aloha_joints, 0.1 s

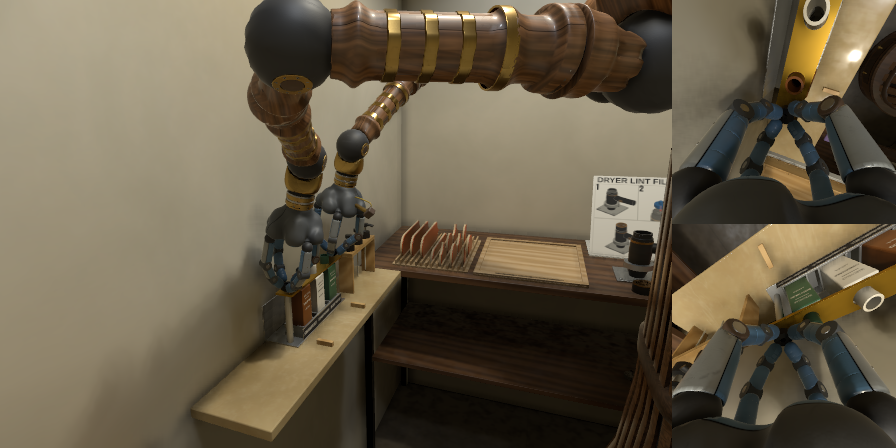R joints 30 103 -122 105 -101 52 -119, 713 -121 158, 24 0 -97, 92 32 23, 17, tips 0 -23 178, 21 0 178, 0 14 175, -19 1 177. L joints 35 97 -115 106 -105 60 -44, 711 129 158, 24 0 -97, -50 -86 -12, 19, tips 0 22 179, 15 -1 176, 0 -17 177, -22 -1 178. Torso joints 453. Base. Camera 200 961 552, 40 -88 -27, -91 -41 -4
[0.603, 1.685, -2.004, 1.843, -1.841, 1.053, -0.774, 0.10, 0.000, 0.022, 0.179, 0.015, -0.001, 0.176, 0.000, -0.017, 0.177, -0.022, -0.001, 0.178, 0.521, 1.806, -2.135, 1.833, -1.758, 0.903, -2.078, 0.09, 0.000, -0.023, 0.178, 0.021, 0.000, 0.178, 0.000, 0.014, 0.175, -0.019, 0.001, 0.177, 0.453, 0.000, 0.000, 0.000]

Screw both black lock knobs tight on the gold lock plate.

[0.584, 1.721, -2.044, 1.839, -1.816, 1.007, -1.193, 0.01, 0.000, 0.010, 0.172, 0.004, 0.000, 0.169, 0.000, -0.004, 0.169, -0.004, 0.000, 0.169, 0.537, 1.777, -2.105, 1.831, -1.777, 0.936, -1.662, 0.01, 0.000, -0.011, 0.172, 0.005, 0.000, 0.168, 0.000, 0.009, 0.172, -0.005, -0.001, 0.170, 0.453, 0.000, 0.000, 0.001]
